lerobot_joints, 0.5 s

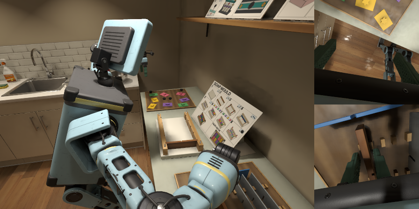R joints 124 78 -105 108 -91 83 -49, 439 -443 48, 0 0 -100, 98 -18 0, 26. L joints 20 119 19 105 121 -94 22, 397 447 281, 0 0 -100, 0 -100 0, 110. Torso joints 416. Base. Camera 117 -729 674, 26 83 -49, 94 -33 -4
{"right_j1.pos": 124.2, "right_j2.pos": 77.8, "right_j3.pos": -105.5, "right_j4.pos": 108.3, "right_j5.pos": -90.6, "right_j6.pos": 82.5, "right_j7.pos": -49.0, "right_grip.pos": 24, "left_j1.pos": 20.4, "left_j2.pos": 118.5, "left_j3.pos": 19.0, "left_j4.pos": 105.3, "left_j5.pos": 120.8, "left_j6.pos": -93.8, "left_j7.pos": 22.5, "left_grip.pos": 100, "t1.pos": 416.3, "forward.pos": 0.0, "left.pos": 0.0, "turn_left.pos": 0.0}

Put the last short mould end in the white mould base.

{"right_j1.pos": 124.1, "right_j2.pos": 77.8, "right_j3.pos": -105.5, "right_j4.pos": 108.3, "right_j5.pos": -90.7, "right_j6.pos": 82.4, "right_j7.pos": -49.1, "right_grip.pos": 0, "left_j1.pos": 20.4, "left_j2.pos": 118.5, "left_j3.pos": 19.0, "left_j4.pos": 105.3, "left_j5.pos": 120.8, "left_j6.pos": -93.8, "left_j7.pos": 22.5, "left_grip.pos": 100, "t1.pos": 416.4, "forward.pos": 0.1, "left.pos": 0.0, "turn_left.pos": 0.0}
